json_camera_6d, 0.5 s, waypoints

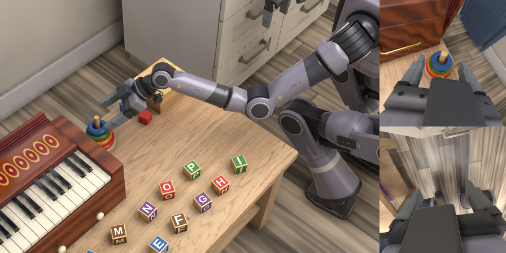R 296 -381 1854, -5 63 78, 66 -57 50, 94. L -242 -34 1567, -79 52 32, -27 -77 58, 74. Camera 1334, 5 -63 -78
{"right": {"position": [0.296, -0.381, 1.854], "rotation": [-0.752, -0.534, 0.387, 0.658, -0.567, 0.496], "gripper": 0.094}, "left": {"position": [-0.242, -0.034, 1.567], "rotation": [-0.549, -0.371, -0.749, -0.271, -0.769, 0.579], "gripper": 0.074}}

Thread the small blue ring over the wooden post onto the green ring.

{"right": {"position": [0.297, -0.381, 1.854], "rotation": [-0.752, -0.534, 0.386, 0.658, -0.566, 0.496], "gripper": 0.094}, "left": {"position": [-0.168, -0.085, 1.534], "rotation": [-0.551, -0.370, -0.748, -0.273, -0.767, 0.580], "gripper": 0.094}}
